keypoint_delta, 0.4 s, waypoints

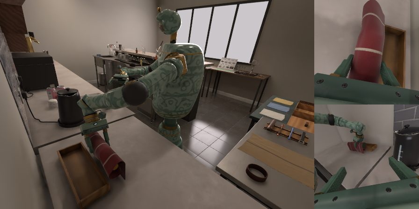R -285 334 1081, -10 21 -97, -100 -1 10, 110. L -234 468 524, 34 82 -46, -74 -7 -67, 65. Base. Camera 557, 2 41 91, 100 -6 0

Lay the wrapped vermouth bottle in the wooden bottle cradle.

R500500500 L454418490498491494481503482 B500500500
